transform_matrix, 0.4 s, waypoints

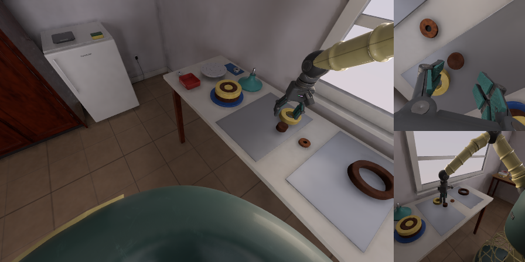R 753 -100 103, 1 0 -100, -24 97 0, 74. Camera 117 34 602, 55 28 -79, 46 -89 0
matrix: -0.972 -0.236 0.009 0.753 -0.236 0.972 0.000 -0.100 -0.009 -0.002 -1.000 0.103; gripper: 0.074

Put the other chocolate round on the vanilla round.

matrix: -0.979 -0.202 0.001 0.741 -0.202 0.979 -0.004 -0.119 0.000 -0.004 -1.000 0.071
